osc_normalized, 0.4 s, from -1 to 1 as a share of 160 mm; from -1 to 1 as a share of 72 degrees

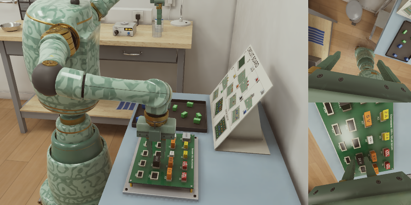R 440 -534 76, 1 0 -100, 100 -10 1, 28. L 428 210 317, 0 0 -100, 0 -100 0, 110. Base. Camera 461 -1264 654, -3 88 -48, 100 4 0

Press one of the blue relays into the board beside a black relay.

[-0.070, 0.438, 0.126, -0.004, 0.007, -0.043, 0.42, 0.000, 0.000, 0.000, 0.000, 0.000, 0.000, -1.00, 0.000, 0.000, 0.000]
